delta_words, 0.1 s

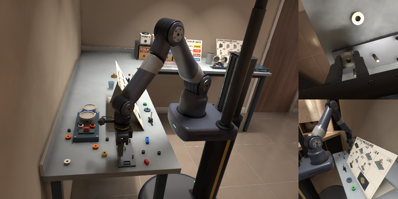R -59 620 763, 0 100 0, -20 0 98, 25. Base. Camera 676, 5 43 90, 99 -11 0

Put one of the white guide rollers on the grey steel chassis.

R down 4 close 10 B500500500
